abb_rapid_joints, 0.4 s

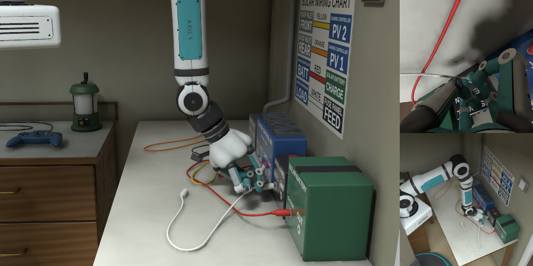R joints 26 66 111 -2 -32 0, 545 -236 44, 52 -24 -82, 74 -35 57, 16, tips 0 28 100, 26 -8 108, 9 4 146, -10 4 146, -25 -8 109. Torso joints 880. Base. Camera -28 -1052 456, 45 85 -28, 89 -46 0
MoveAbsJ [26.5,66.3,111.3,-1.9,-32.5,0.4], vmax, fine, tool0;
g_MoveTo 16.1;
Set_thumb [0.0,28.0,100.3];
Set_index [25.6,-8.1,108.0];
Set_middle [8.8,4.0,145.5];
Set_ring [-9.7,4.0,145.8];
Set_little [-25.4,-8.5,108.7];
Set_torso [880.0];
Set_base [0.0,0.0,0.0];

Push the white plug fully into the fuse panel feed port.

MoveAbsJ [26.3,65.9,109.2,-1.7,-30.3,0.4], vmax, fine, tool0;
g_MoveTo 33.0;
Set_index [25.7,-8.1,107.9];
Set_middle [6.1,23.0,148.6];
Set_ring [-6.5,22.6,148.6];
Set_little [-24.7,-8.2,108.7];
